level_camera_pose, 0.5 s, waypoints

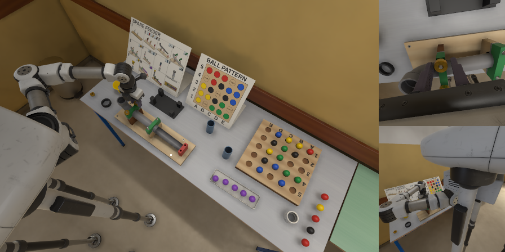R -278 872 580, 0 100 0, 86 0 -51, 36. Base. Camera 1770, -1 89 46, 100 1 0
R431718395500600500586500449036 B500500500

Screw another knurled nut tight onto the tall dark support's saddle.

R431718395500600500600500497000
